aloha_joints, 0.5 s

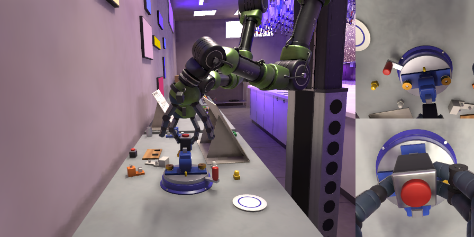R joints -40 22 71 -34 -71 -119, 545 96 151, 0 0 -100, -96 27 0, 33, tips 0 -25 144, 12 25 147, -12 25 147. L joints 16 16 93 28 -80 136, 601 321 233, 0 0 -100, 86 -50 0, 126, tips 0 75 145, 12 -74 147, -12 -74 147. Torso joints 842. Base. Camera 797 1049 415, -23 -96 -18, -97 24 -4
[0.286, 0.280, 1.619, 0.494, -1.398, 2.368, 1.00, 0.000, 0.075, 0.145, 0.012, -0.074, 0.147, -0.012, -0.074, 0.147, -0.704, 0.376, 1.237, -0.600, -1.236, -2.073, 0.27, 0.000, -0.025, 0.144, 0.012, 0.025, 0.147, -0.012, 0.025, 0.147, 0.842, 0.000, 0.000, 0.000]

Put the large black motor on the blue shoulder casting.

[0.285, 0.280, 1.619, 0.494, -1.398, 2.368, 1.00, 0.000, 0.075, 0.145, 0.012, -0.074, 0.147, -0.012, -0.074, 0.147, -0.697, 0.395, 1.181, -0.587, -1.208, -2.074, 0.15, 0.000, 0.001, 0.134, 0.012, 0.001, 0.138, -0.012, 0.001, 0.138, 0.842, 0.000, 0.000, 0.000]
